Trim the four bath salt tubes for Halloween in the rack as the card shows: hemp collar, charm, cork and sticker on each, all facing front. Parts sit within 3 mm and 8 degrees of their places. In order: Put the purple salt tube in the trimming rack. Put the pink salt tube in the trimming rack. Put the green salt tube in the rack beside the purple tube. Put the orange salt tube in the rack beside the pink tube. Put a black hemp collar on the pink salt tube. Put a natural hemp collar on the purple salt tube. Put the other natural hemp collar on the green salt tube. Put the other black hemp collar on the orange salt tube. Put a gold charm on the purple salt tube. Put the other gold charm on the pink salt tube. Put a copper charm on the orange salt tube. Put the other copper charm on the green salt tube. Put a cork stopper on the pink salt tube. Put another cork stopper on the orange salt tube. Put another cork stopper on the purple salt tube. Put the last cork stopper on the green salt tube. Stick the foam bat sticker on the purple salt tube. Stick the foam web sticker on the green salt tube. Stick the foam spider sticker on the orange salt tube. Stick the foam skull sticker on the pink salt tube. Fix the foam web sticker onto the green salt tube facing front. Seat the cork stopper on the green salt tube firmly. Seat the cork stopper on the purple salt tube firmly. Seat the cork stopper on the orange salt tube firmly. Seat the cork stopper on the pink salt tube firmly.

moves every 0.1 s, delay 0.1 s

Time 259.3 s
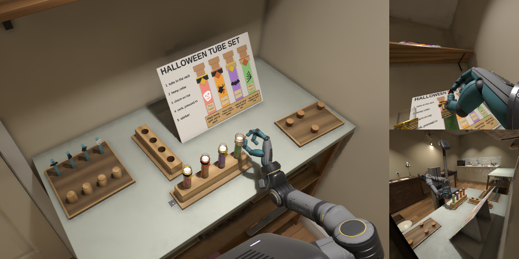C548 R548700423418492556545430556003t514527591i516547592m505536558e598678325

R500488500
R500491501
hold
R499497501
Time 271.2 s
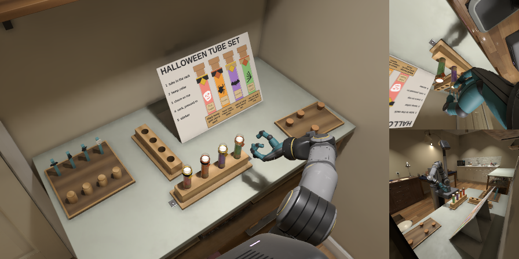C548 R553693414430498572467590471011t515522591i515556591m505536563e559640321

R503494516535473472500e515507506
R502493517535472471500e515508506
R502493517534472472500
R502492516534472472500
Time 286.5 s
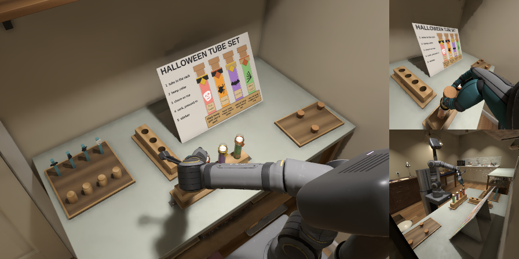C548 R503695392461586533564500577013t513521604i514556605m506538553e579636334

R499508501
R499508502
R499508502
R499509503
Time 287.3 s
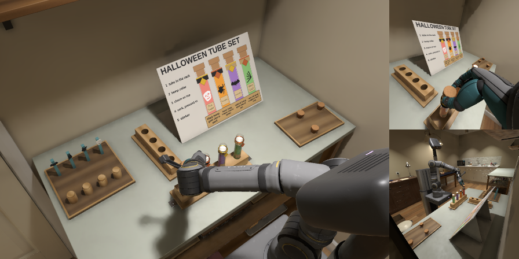C548 R502698392460585533564500577013t515521604i513556605m506538553e578636335

hold
hold
R500497500
R500494501
R500490501t499517495
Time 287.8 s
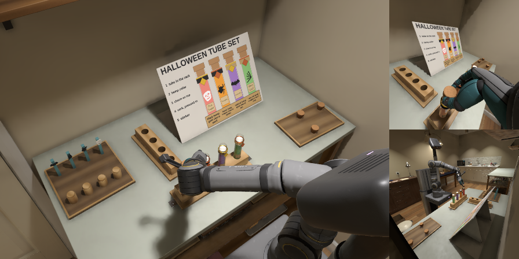C548 R502697392460585533564500577013t515521604i513556605m506538553e578636334

R499490502
R500492502
hold
R500498501
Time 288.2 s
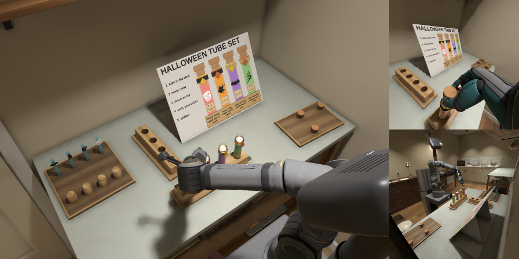C548 R502695392460585533564500577013t514521604i513556605m506538553e579636334

hold
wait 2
R499500501497500496500
R498501502494500492500
R497502503491500487500
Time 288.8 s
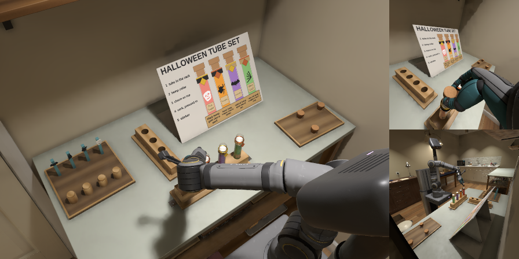C548 R502694392460586533564500577013t513521604i513556605m506538553e579636334

R496503504489500484500
R496503503489500484500
R496503503491499487500
R498505502494499491500
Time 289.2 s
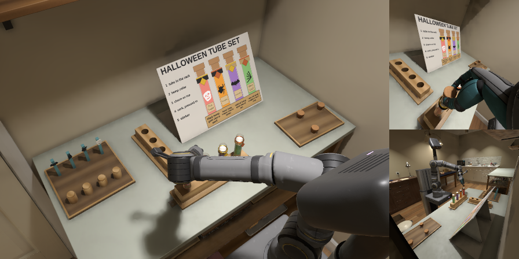C548 R501695392473593524564498577013t513521604i513556605m506538553e573636338

R500505502
R499505503
R498504503
R499502503502500502500
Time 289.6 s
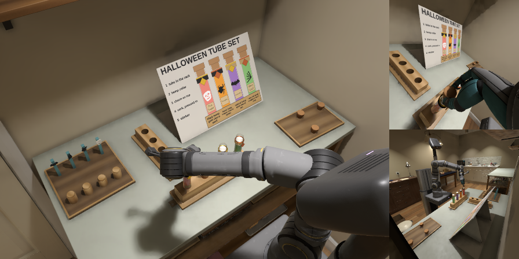C548 R501697392480596519563497577013t513521604i513556605m506538553e570636341

R500501501504500505500
R503501499507500509500
R504502498510500512500
R505503497511500513500
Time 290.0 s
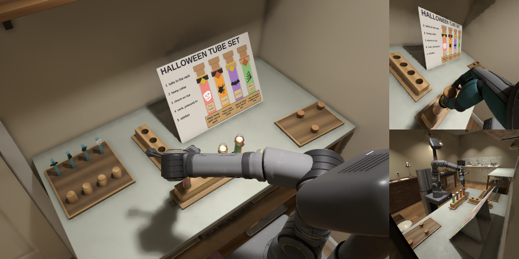C548 R501697393477595522563497577013t513521604i513556605m506538553e570636340

R505504497510500512500
R504505498507500509500
R503506500505500506500
R502506502
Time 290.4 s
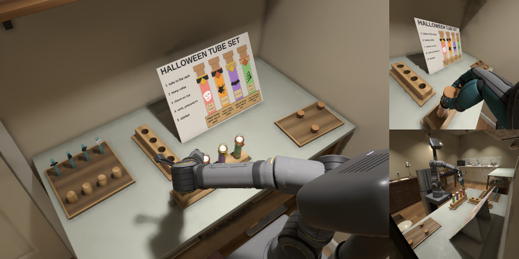C548 R502698392465588532564497577013t513521604i513556605m506538553e575636336

R501506503
R501506503
R501506504
hold
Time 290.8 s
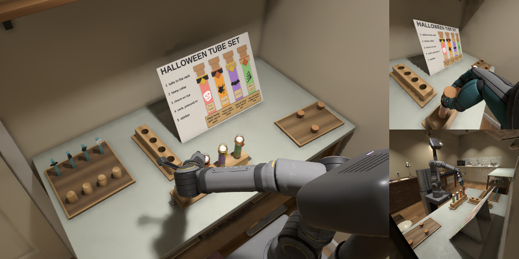C548 R502700392463586534564497577013t513521604i513556605m506538553e576636336

hold
R500500501
hold
hold
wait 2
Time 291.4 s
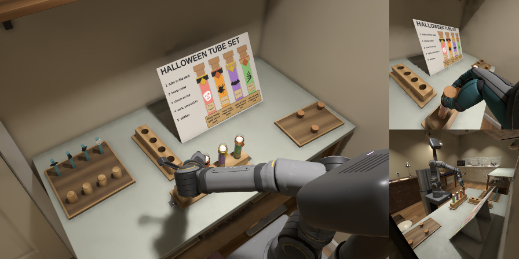C548 R502700393463586534564497577013t513521604i513556605m506538553e576636336

hold
Rt500512497i501487496
Rt500503499i500496499
Rt500499500i500501500
Rt500499500i500502500
Rt500499500i500502500
Rt500498500i500502500
Rt500494500i501506500m500500502
Rt500492500i500508500m500500505
hold
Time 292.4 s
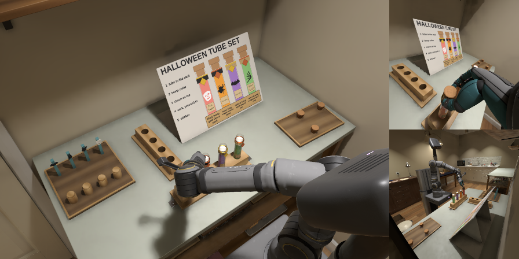C548 R502701393463586534564497577018t513518604i513560605m506538553e576636336

Rt499496500i499504500m500500505
Rm500500504
Rm500499504
hold
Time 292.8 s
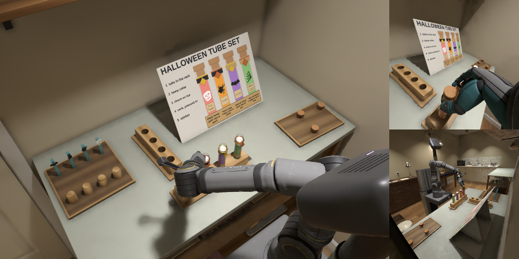C548 R502701393463586534564497577028t513511604i513567605m506537559e576636336

hold
R501497501
R501487501
R504476503500501500500
R517470510500505501500
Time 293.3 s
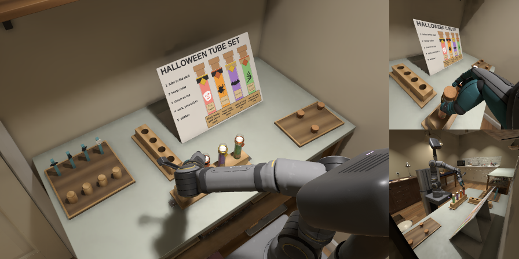C548 R502700393463586534564497577029t513511604i513567605m506536562e576636336

R533471519499508500500
R550480528499511500500
R561490534499512500500
R566500538500513500500
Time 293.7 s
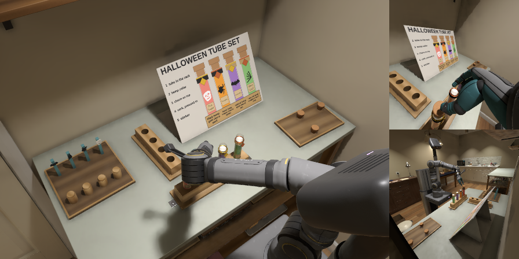C548 R507692395464586536567497574029t513511604i513567605m506536562e581636333

R568506541500513500500
R567508541500514500500
R566509541500514500500
R565510541500514500500
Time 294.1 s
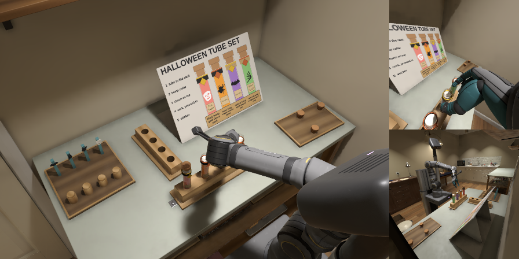C548 R527692407469586539576498565029t513511604i513567605m506536562e587638327

R566511542500513500500
R567512541500513500500
R568514541500513500500
R568514541500514500500
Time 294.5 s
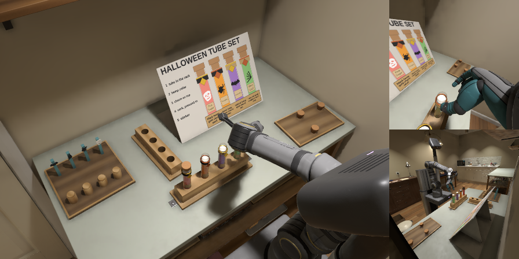C548 R549695421475587543585499552029t513511604i513567605m506536562e588638326

R567515543500514500500
R568516544500514500500
R568519542500513500500
R568520540500513500500
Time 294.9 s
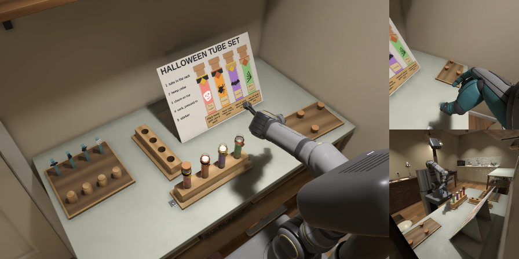C548 R567699432480587546591499541029t513511604i513567605m506536562e584637331

R568521537501513500500
R568521536501514500500
R567522535501514500500
R566523535500514500500
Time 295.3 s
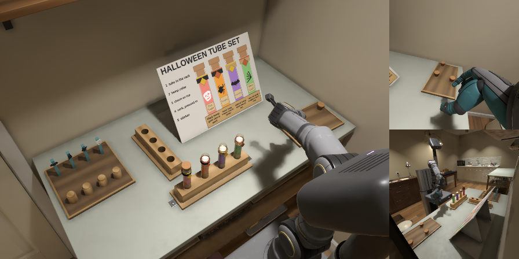C548 R590706445487587548596500527029t512511604i513567605m506536562e579636342

R564526535500513500500
R560531533500513499500
R553536531501512499500
R542538525501511499500
